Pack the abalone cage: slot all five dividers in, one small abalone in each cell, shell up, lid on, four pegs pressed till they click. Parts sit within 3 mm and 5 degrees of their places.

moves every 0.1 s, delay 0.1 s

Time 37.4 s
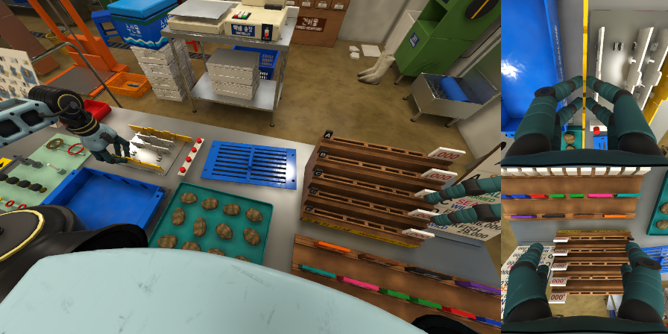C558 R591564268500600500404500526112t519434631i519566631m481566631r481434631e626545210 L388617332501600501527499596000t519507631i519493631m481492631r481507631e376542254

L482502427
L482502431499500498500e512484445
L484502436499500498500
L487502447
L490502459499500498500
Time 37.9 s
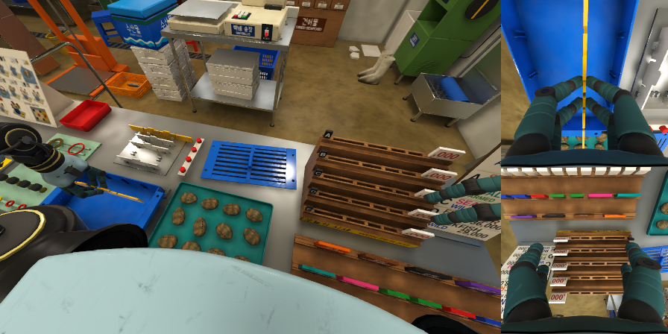C558 R591564268500600500404500526112t519434631i519566631m481566631r481434631e626545210 L380618304503600500527499596000t519507631i519493631m481492631r481507631e381535230

L493501473
hold
L498500493
hold
hold
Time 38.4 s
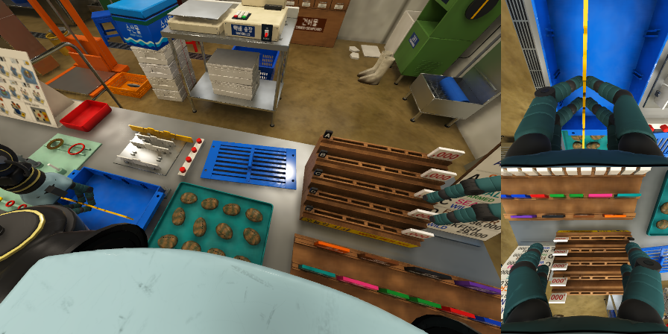C558 R591564268500600500404500526112t519434631i519566631m481566631r481434631e626545210 L378618296504600499527500596000t519507631i519493631m481492631r481507631e383533225

hold
hold
L501503499499500500500
L501505498
L501506498498499500500
L500507498
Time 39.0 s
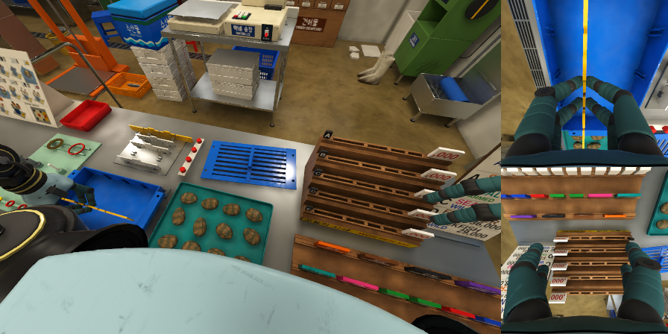C558 R591564268500600500404500526112t519434631i519566631m481566631r481434631e626545210 L378619295504600498527501596000t519507631i519493631m481492631r481507631e383533226

L498506499
L498506499500500502500
L499506499501500503500
L501506499501500504500
L501506499501500504500
